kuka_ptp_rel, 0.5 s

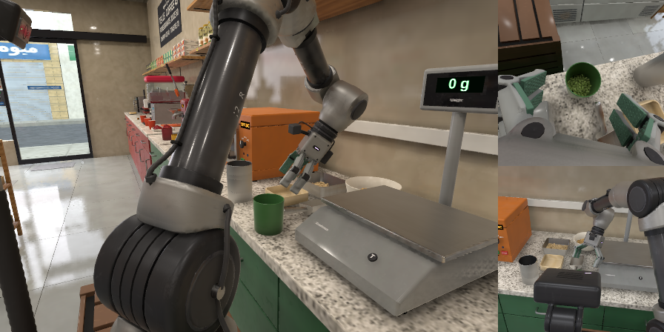R joints -33 25 96 31 78 52, 623 238 1021, -49 28 -82, 50 86 0, 112. Camera 215 -398 1255, 41 88 -25, 90 -43 -1

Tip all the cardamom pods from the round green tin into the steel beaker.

PTP_REL {A1 -1.21, A2 0.74, A3 2.28, A4 0.83, A5 -3.10, A6 -0.74}
